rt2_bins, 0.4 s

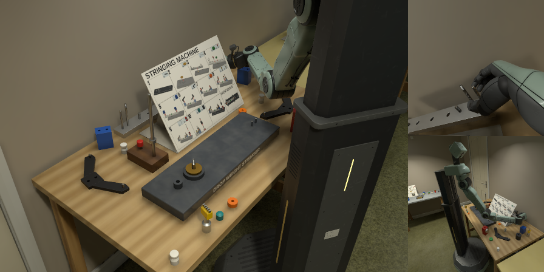R 684 166 70, -22 85 -47, 96 27 4, 36, tips 19 29 149, 31 84 150, 8 84 150, -13 48 80. Base. Camera -815 604 895, 77 -25 -59, -31 -95 1

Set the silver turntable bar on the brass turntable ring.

0 128 126 129 128 128 128 195 128 132 128 128 124 128 128 125 128 128 128 128 128 128 128
